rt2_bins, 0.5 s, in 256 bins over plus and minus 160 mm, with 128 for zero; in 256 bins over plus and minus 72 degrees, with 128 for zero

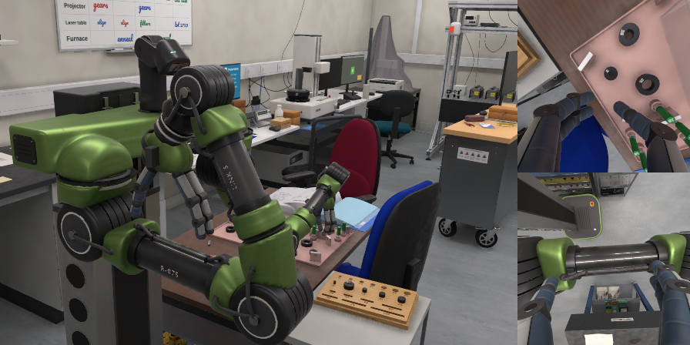R 251 -228 1261, 0 0 -100, 100 0 0, 126, tips 0 -75 146, 12 74 147, -12 74 147. L 171 783 844, 6 -7 -100, -78 62 -9, 27, tips 0 22 145, 12 -21 147, -12 -21 147. Base. Camera 745 -840 1586, -45 84 -29, 88 48 3

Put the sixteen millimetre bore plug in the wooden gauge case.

0 128 128 128 128 128 128 0 128 128 128 128 128 128 128 128 128 81 187 121 128 126 151 202 128 128 128 128 128 128 128 128 128 128 128 128
